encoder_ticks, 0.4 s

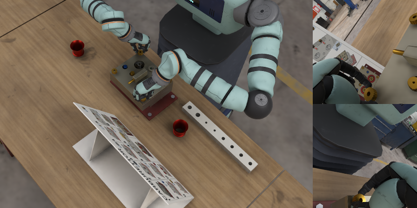R joints 54 42 -37 120 140 -116 -15, 332 -86 928, 0 0 -100, -68 73 0, 6, tips 14 26 104, 14 52 105, 5 37 53. L joints 73 50 -62 120 74 -91 88, 477 56 925, 0 0 -100, -91 42 0, 12, tips 10 -23 104, 17 -57 105, 6 -38 58. Torso joints 220. Base. Camera 1057 512 2143, -42 -29 -86, -65 76 6
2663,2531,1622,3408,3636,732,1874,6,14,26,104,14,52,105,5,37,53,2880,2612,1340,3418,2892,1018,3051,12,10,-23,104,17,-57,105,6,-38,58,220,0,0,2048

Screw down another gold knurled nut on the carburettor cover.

2663,2529,1621,3406,3634,732,1874,0,13,36,101,15,43,103,5,37,52,2879,2612,1340,3417,2891,1019,3050,0,12,-37,101,14,-43,102,6,-38,57,220,0,0,2048
